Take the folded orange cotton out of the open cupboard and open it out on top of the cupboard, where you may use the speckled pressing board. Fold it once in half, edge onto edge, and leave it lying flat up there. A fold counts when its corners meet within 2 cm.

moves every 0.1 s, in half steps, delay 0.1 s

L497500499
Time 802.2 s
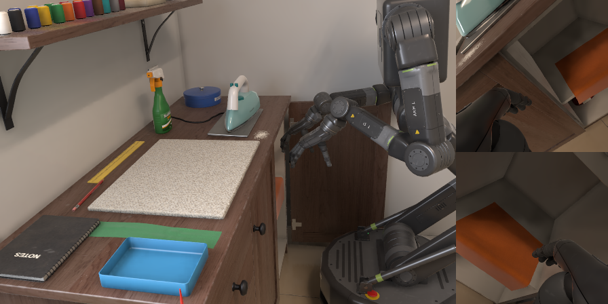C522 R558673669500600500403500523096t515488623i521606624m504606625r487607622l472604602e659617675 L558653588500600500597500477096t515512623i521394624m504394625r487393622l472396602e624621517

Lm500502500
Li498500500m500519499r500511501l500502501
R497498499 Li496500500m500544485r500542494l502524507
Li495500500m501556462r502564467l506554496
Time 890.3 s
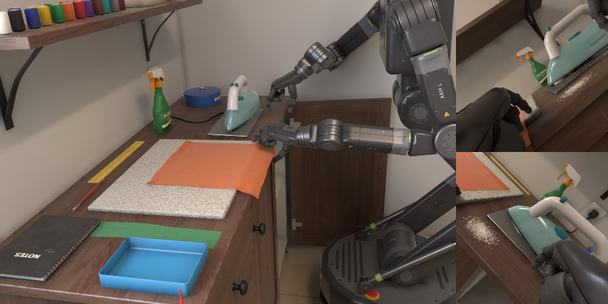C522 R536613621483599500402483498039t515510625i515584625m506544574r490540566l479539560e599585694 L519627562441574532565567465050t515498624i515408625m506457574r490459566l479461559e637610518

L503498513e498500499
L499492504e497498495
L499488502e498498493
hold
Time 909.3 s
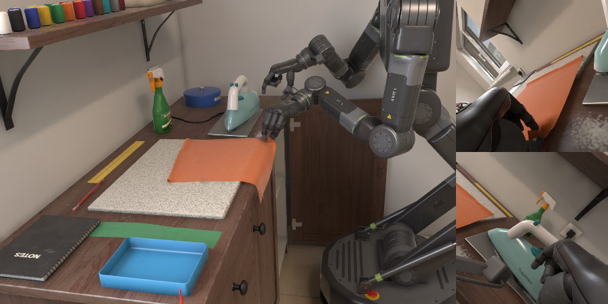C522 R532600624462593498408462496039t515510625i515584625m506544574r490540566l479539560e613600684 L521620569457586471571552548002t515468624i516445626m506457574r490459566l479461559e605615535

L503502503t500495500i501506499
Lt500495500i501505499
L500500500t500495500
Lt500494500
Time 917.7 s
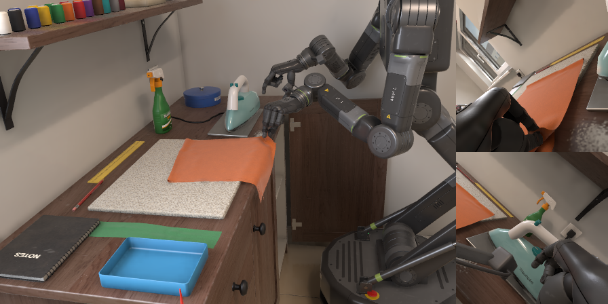C522 R533600623462593498408462496044t515507625i515587625m506544574r490540566l479539560e613601683 L520615568458586472572551547000t515463625i517450625m506455563r490458556l478458551e603615534

R510528437500504508500 L443436442504518493500
R509538420501506513500 L438440430505520489500
R508544407500508516500 L432442420505522487500e443474440
R507546401500508516500 L430444420505522487500e440468437
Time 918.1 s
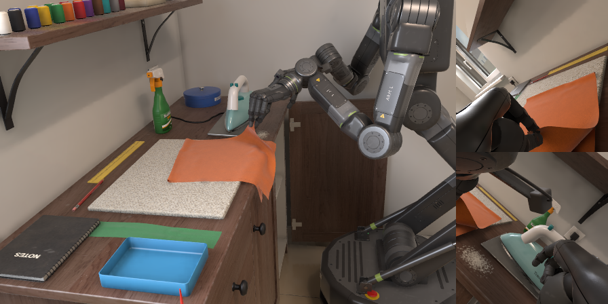C522 R535604614459591498409459497047t515504625i515589625m506544574r490540566l479539560e615606674 L510604559459588478578547541000t515463625i517450625m506455563r490458556l478458551e594612527

R506546396499508518500 L433450423505522489500e446466438
R502546395501506521500 L438458430504520491500e454468447
R499546392500506523500 L444466438504518493500t503478492e463470451
R495542393500504523500e494504418 L448472445503516495500
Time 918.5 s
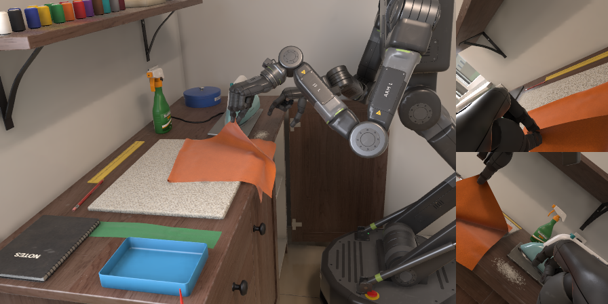C522 R535613594448586501414448502048t515504625i515590625m506544574r490540566l479539560e618612657 L497595544464592487588538530000t514462625i517451625m506455563r490458556l478458551e583606516

R490538402501502521500e471492430 L456478455503514497500
R480532416499502518500e446480447 L461482461501512498500
R467526444499502512500e437476463 L470488474
R459518467e438474476 L478492482500504500500
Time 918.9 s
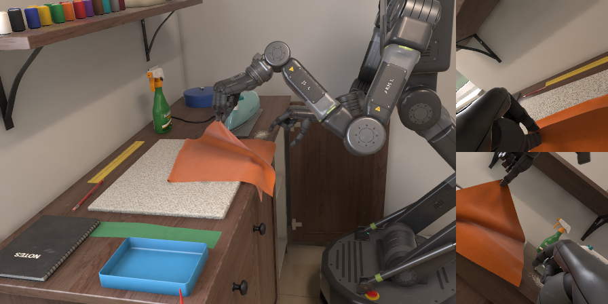C522 R533621573436577504423436504048t515504625i515590625m506544574r490540566l479539560e613611642 L487590534467594493592534521000t513462625i517450625m506455563r490458556l478458551e578601508

R457510489e442474491 L487496493
R459502500500500500500e446472500 L493496496
R461500506e451472506
R466498510e466480505
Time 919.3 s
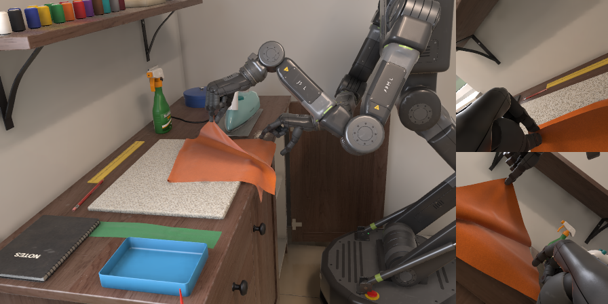C522 R525625567433574504426433505048t515504625i515590625m506544574r490540566l479539560e602605640 L483589530467594494592534518000t513462625i517450625m506455563r490458556l478458551e576599507

R480496507
hold
hold
hold
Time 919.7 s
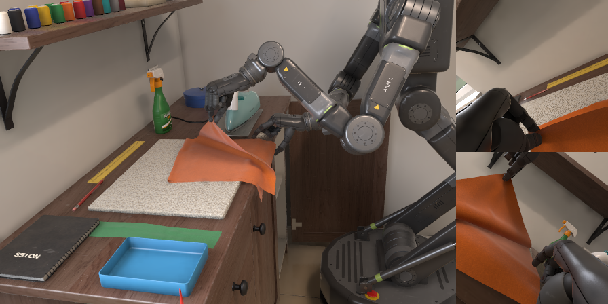C522 R520625568433574504426433505048t515504625i515590625m506544574r490540566l479539560e598603640 L483589530467594494592534519000t513462625i517450625m506455563r490458556l478458551e576599507

hold
hold
hold
R501498502
L501496502
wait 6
R503488503t500503500i500496500
R505480503t500504500i500495500
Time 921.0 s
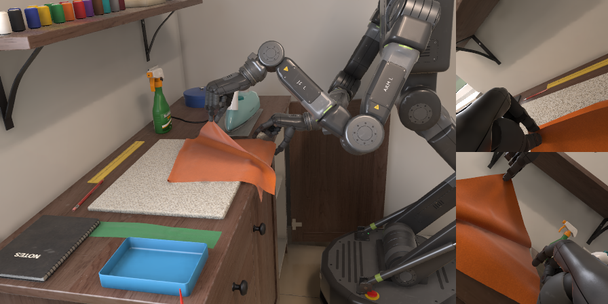C522 R520624568433574504426433505047t515504625i515589625m506544574r490540566l479539560e598603641 L483588530467594494592534519000t513462625i517450625m506455563r490458556l478458551e576599507

R505474503t500504500e490494506
R505476503t500504500i500495500e483490508
R505478503t500504500i500495500e480488507
R505484503i500495500e484490506
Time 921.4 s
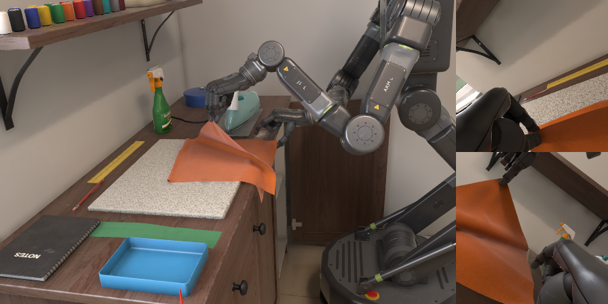C522 R521621569433574504426433505041t515508625i515584625m506544574r490540566l479539560e596602642 L483588530467594494592534519000t513462625i517450625m506455563r490458556l478458551e576599507

R506492502t500503500i500495500e491494502
R506498502t500503500i500495500
R506502502t500503500i500495500
R506502502t500504500i500495500
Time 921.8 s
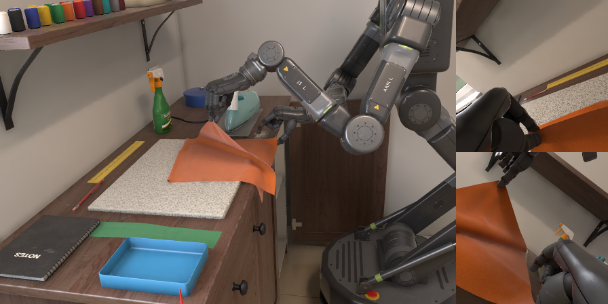C522 R522619569433574504426433505033t515513625i515577625m506544574r490540566l479539560e594601643 L483588530467594494592534519000t513462625i517450625m506455563r490458556l478458551e576599507

R506502502t500504500i500495500
R506500502t500504500i500495500
R506500502t500504500i500495500
R506500502t500505500i500494500
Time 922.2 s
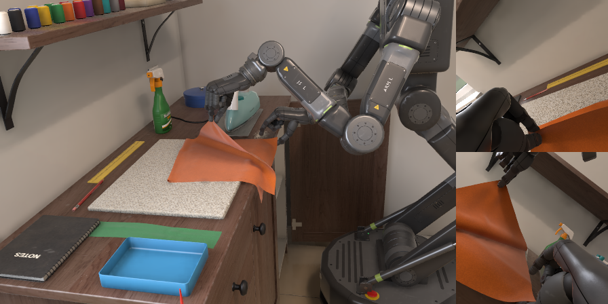C522 R523619569433574504426433505026t515517625i515572626m506544574r490540566l479539560e595601643 L483588530467594493592534519000t513462625i517450625m506455563r490458556l478458551e576599507

R506502502t500505500i500494500
R506502502t500505500i500494500
Rt500505500i500494500
R506500502t500505500i500494500
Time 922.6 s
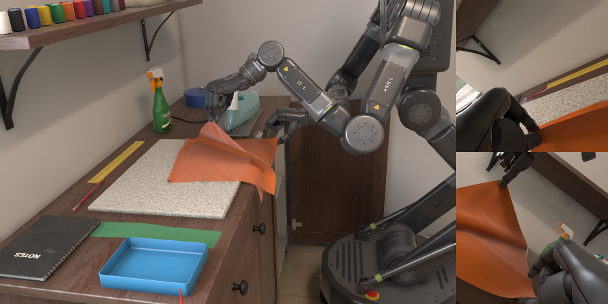C522 R523620569433574504426433505018t515522625i515566626m506544574r490540566l479539560e595602643 L483588530467594493592534519000t513462625i517450625m506455563r490458556l478458551e576599507

R506500500t500505500i501494500
R506502500t500505500i501494500
Rt500506500i501494500
R506502502t500506500i501494500
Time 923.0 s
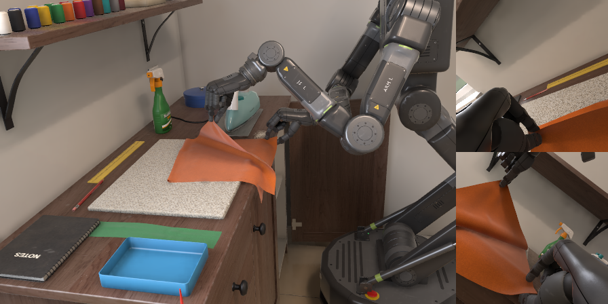C522 R524621569433574504426433505007t515528625i516558626m506544574r490540566l479539560e596602643 L483588530467594493592534519000t513462625i517450625m506455563r490458556l478458551e576599507

R506500502t500506500i501494500
R508502502t500506500i501494499
Rt500506500i501494498
R506500502t500506500
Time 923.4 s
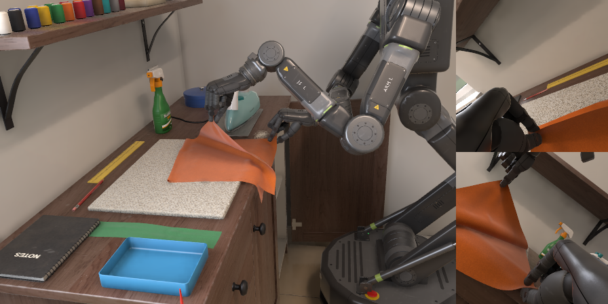C522 R525621569433574504426433505000t515535625i517550625m506544574r490540566l479539560e596602643 L483588530467594494592534519000t513462625i517450625m506455563r490458556l478458551e576599507

Rt500507500i500497499
Rt500508499
Rt500509499
Ri500499500
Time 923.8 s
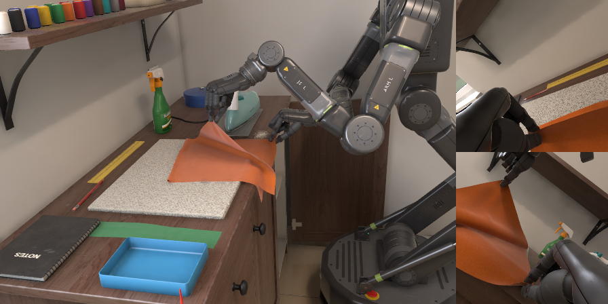C522 R526621568433574504426433505000t515538626i517552626m506544574r490540566l479539560e597603643 L483588530467594494592534519000t513462625i517450625m506455563r490458556l478458551e576599507

Rt501511496i501492497m500500499r500500499l500500499
Rt502517493i503484494m500500497r500500497l500500497
Rt503522491i504480492l501500497
Rt502525492i503481492m500500497r500500497
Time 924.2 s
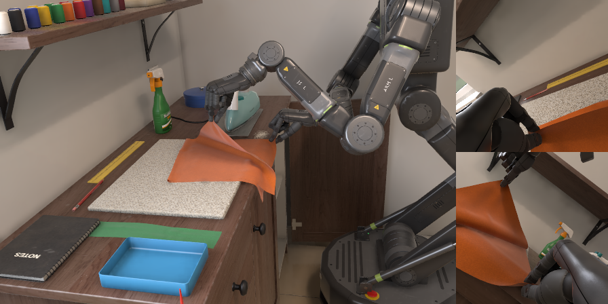C522 R526621569433574504426433505000t514538626i517550625m506544573r490540565l479539559e597603643 L483588530467594494592534519000t513462625i517450625m506455563r490458556l478458551e576599507

Rm500500497r500500497l501501498
Rm500500497l500500498
Rm500500497r500500497l500500498
Rt502524491m500500497r500500497l500500498
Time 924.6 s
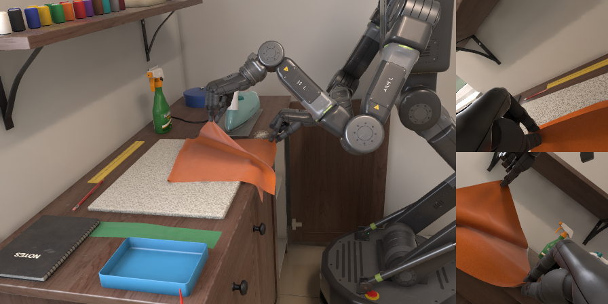C522 R526621569433574504426433505000t515539626i518551626m506544569r490540561l479540555e597602643 L483588530467594494592534519000t513462625i517450625m506455563r490458556l478458551e576599507

Ri502480491m500500497l500501498
Rm500500497r500501497l500501498
Rm500500497l500501498
Rl500501498
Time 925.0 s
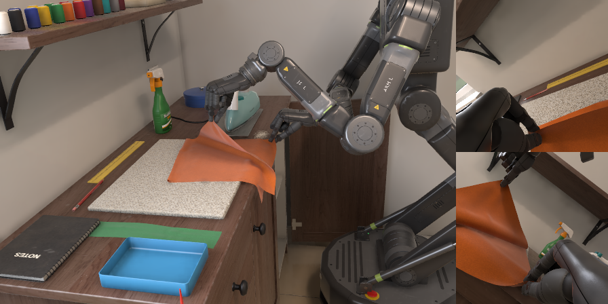C522 R526621569433574504426433505000t515540626i518552626m506544565r490541558l479541553e597602643 L483588530467594494592534519000t513462625i517450625m506455563r490458556l478458551e576599507

Rm500501498r499501499
hold
Rr500502499
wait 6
R488470507501492490500 L493482478501500498500
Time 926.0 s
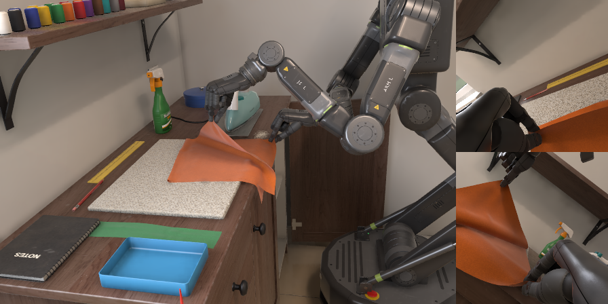C522 R526621569433574504426433505000t515540626i518552626m506545563r490543556l478541551e597602643 L483588530467594494592534519000t513462625i517450625m506455563r490458556l478458551e576599507

R474438512501484480500e452466535 L486464451
R467416514500478477500e423438550 L479450430501498496500
R470416511502476478500e415422550 L479452428499500496500
R471416507504474478500e429426542 L482448425499500496500
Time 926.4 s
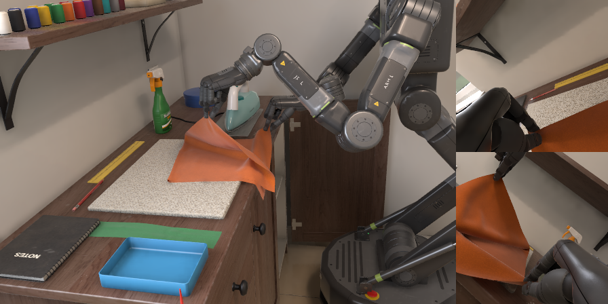C522 R521610570442582498418442496000t514540626i518552626m506545563r490543556l478541551e589597649 L480582520469595494593532519000t513462625i517450625m506455563r490458556l478458551e573595503

R472412505503472480500e444436533 L486446420501500496500
R473408501502470484500e451438529 L488440412501500496500
R473406499504468486500 L489440406
R474404495503466488500 L488438404501502496500
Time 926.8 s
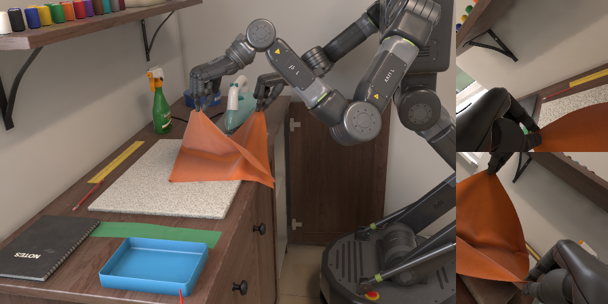C522 R516594570454588490414453479000t514540626i518552626m506545563r490543556l478541551e577583656 L477572504472596494594529519000t513462625i517450625m506455563r490458556l478458551e569587496

R475402493503466488500 L488438402
R476406496503466488500 L490438402501500496500
R478406496503468490500e466422512 L494440403499500496500
R486406498502466492500 L503438402
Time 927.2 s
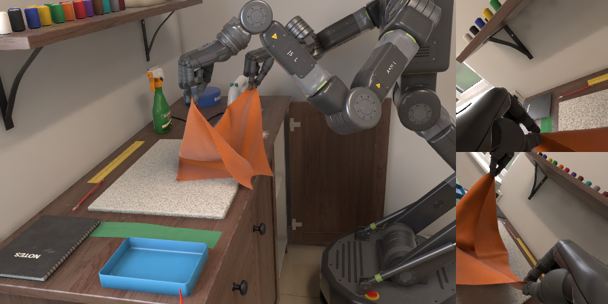C522 R511576569465592483418461458000t514541626i518552626m506545563r490543556l478541551e569570659 L474561484474597495595526519000t513462625i517450625m506455563r490458556l478458551e565577488

R496408499502466492500 L511442404501502496500
R508414502502466494500 L523446405501502496500
R517416505501468496500 L531448405502502494500
R529422508501468498500 L543452408499502496500
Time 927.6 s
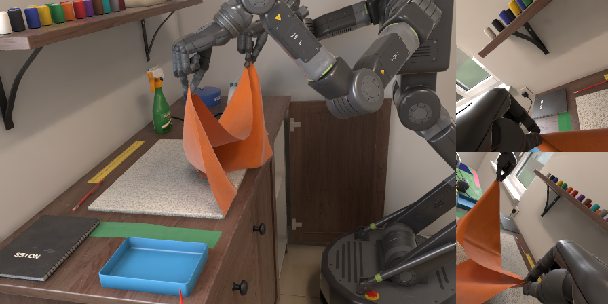C522 R510559568473594478428465440000t513541626i518551626m506545563r490543556l478541551e564556662 L476551465477597496596523517000t513462625i517450625m506455563r490458556l478458551e564565481

R537424510501468498500 L551454408499502496500
R543434509500470500500 L555460415499504496500
R546446508501474498500 L557468426502502494500
R548460504502478499500 L556476436501502496500
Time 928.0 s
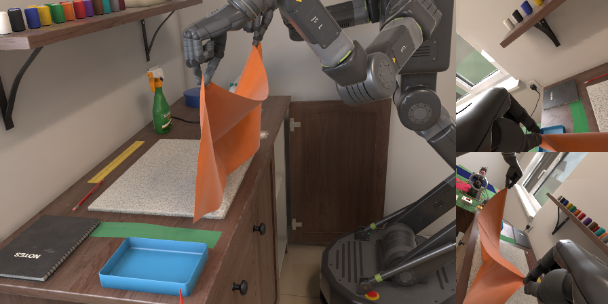C522 R518545569479594473442466426000t512543625i518551626m506545563r490543556l478541551e563548665 L486543447481598497597520515000t513462625i517451625m506455563r490458556l478458551e568555474

R553470501502482499500 L555484446
R558484499502488499500 L557492457
R556496498503494497500 L554498469
R540500498503496497500 L538498483499500498500
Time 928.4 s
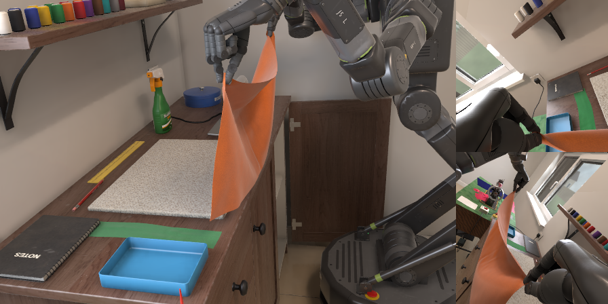C522 R526541569482594473450467420000t511543625i518551626m506545563r490543556l478541551e563545666 L495541438482598497597518515000t513462625i517451625m506455563r490458556l478458551e573552469

hold
L503498503
hold
L501498502
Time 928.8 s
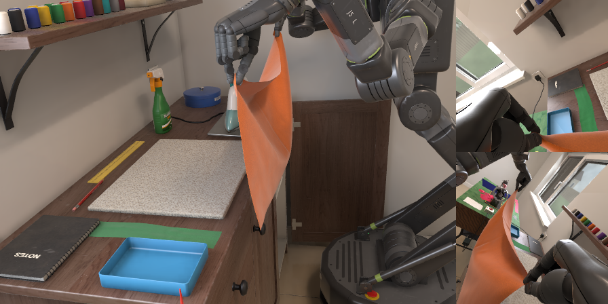C522 R531541569484595474451469419000t511543625i518551626m506545563r490543556l478541551e563545667 L500541435483598497597517515000t513462625i517451625m506455563r490458556l478458551e575553468

hold
hold
hold
hold
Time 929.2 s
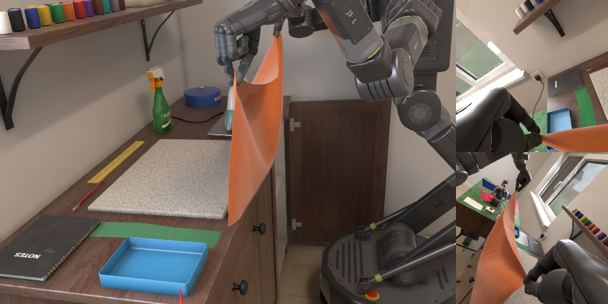C522 R531541568484595474451469419000t511543625i518551626m506545563r490543556l478541551e563545666 L500541435483598497597517515000t513462625i517451625m506455563r490458556l478458551e575553468

hold
hold
hold
hold
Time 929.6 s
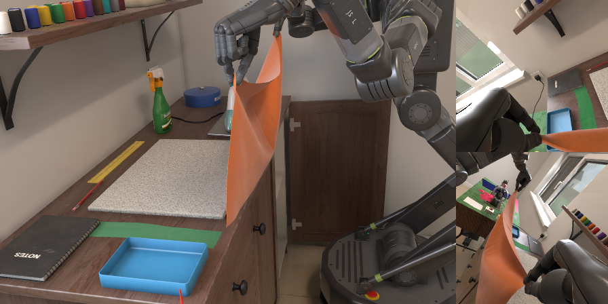C522 R531541569484595474451469419000t511543625i518551626m506545563r490543556l478541551e563545666 L500541435483598497597517515000t513462625i517451625m506455563r490458556l478458551e575553468

hold
hold
hold
hold
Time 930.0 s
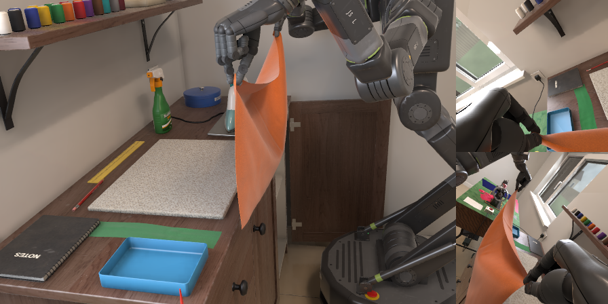C522 R531541568484595474451469419000t511543625i518551626m506545563r490543556l478541551e563545666 L500541435483598497597517515000t513462625i517451625m506455563r490458556l478458551e575553468

hold
hold
hold
hold
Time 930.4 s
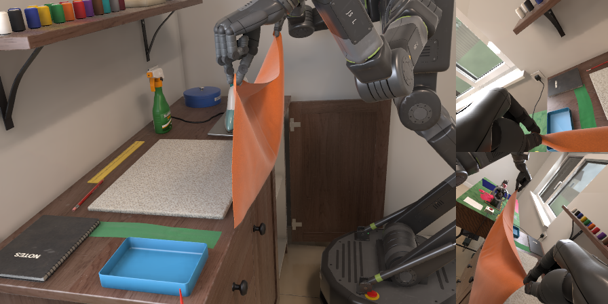C522 R531541568484595474451469419000t511543625i518551626m506545563r490543556l478541551e563545666 L500541435483598497597517515000t513462625i517451625m506455563r490458556l478458551e575553468

hold
hold
hold
hold
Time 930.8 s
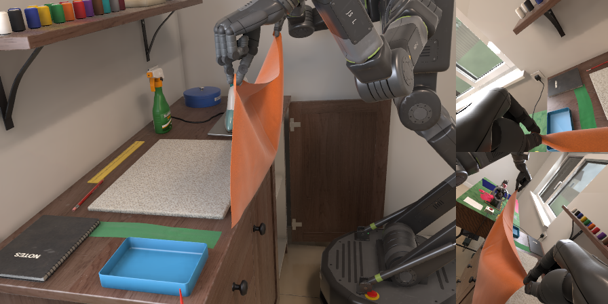C522 R531541569484595474451469419000t511543625i518551626m506545563r490543556l478541551e563545666 L500541435483598497597517515000t513462625i517451625m506455563r490458556l478458551e575553468

hold
hold
hold
hold
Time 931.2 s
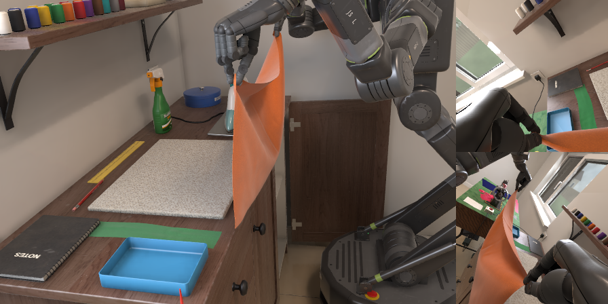C522 R531541569484595474451469419000t511543625i518551626m506545563r490543556l478541551e563545666 L500541435483598497597517515000t513462625i517451625m506455563r490458556l478458551e575553468

hold
hold
hold
hold
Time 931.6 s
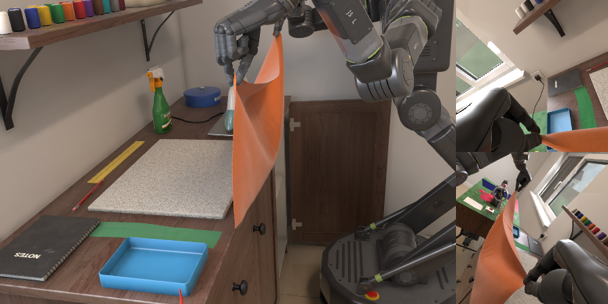C522 R531541569484595474451469419000t511543625i518551626m506545563r490543556l478541551e563545666 L500541435483598497597517515000t513462625i517451625m506455563r490458556l478458551e575553468

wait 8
R501500502 L501500502
R501508502e497508497 L501508502e498512501
R501522502e493526496 L501522502e496524499
R499538502e489546493 L499536502e496540499
